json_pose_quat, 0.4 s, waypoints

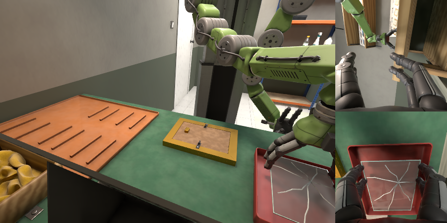R 603 26 44, -5 2 -100, 41 91 -1, 121, tips 18 -69 147, 18 68 147, -18 68 147, -18 -69 147. L 333 180 -10, 83 -43 34, 30 -16 -94, 73, tips 18 4 145, 18 -85 142, -18 -90 139, -18 2 145. Base. Camera 909 -294 340, -89 -3 -45, -5 100 2
{"right": {"position": [0.603, 0.026, 0.044], "rotation": [0.029, -0.207, -0.978, -0.003], "gripper": 0.121, "thumb": [0.018, -0.069, 0.147], "index": [0.018, 0.068, 0.147], "middle": [-0.018, 0.068, 0.147], "ring": [-0.018, -0.069, 0.147]}, "left": {"position": [0.333, 0.180, -0.010], "rotation": [0.425, -0.297, 0.490, -0.701], "gripper": 0.073, "thumb": [0.018, 0.004, 0.145], "index": [0.018, -0.085, 0.142], "middle": [-0.018, -0.090, 0.139], "ring": [-0.018, 0.002, 0.145]}, "base": [0.000, 0.000, 0.000]}

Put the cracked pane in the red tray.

{"right": {"position": [0.603, 0.026, 0.022], "rotation": [0.027, -0.207, -0.978, -0.004], "gripper": 0.106, "thumb": [0.018, -0.046, 0.151], "index": [0.018, 0.032, 0.151], "middle": [-0.018, 0.032, 0.151], "ring": [-0.018, -0.032, 0.151]}, "left": {"position": [0.333, 0.179, -0.010], "middle": [-0.018, -0.091, 0.140], "ring": [-0.018, 0.002, 0.144]}}
